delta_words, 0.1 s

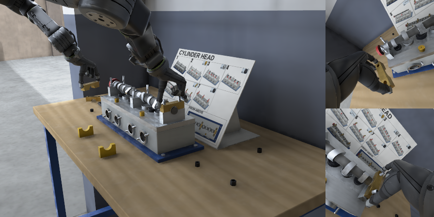R 21 283 963, 0 100 0, 85 0 52, 61, tips 12 -10 103, 12 89 104, 6 38 57, -9 35 50, -18 34 45. L -293 283 1259, 0 100 1, -61 0 -80, 49, tips 13 2 104, 13 -81 106, 6 -38 53, -8 -36 47, -18 -35 43. Base. Camera 442, -1 30 95, 100 3 0

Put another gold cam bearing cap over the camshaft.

R right 1 up 25 near 3 ccw 1 close 12t500510501i500491501m499499505r500498505l501499505 L right 49 up 18 near 33 tipnear 1 cw 6 close 16t502467498i501530499m500500500r500500500l500500500 B500500500
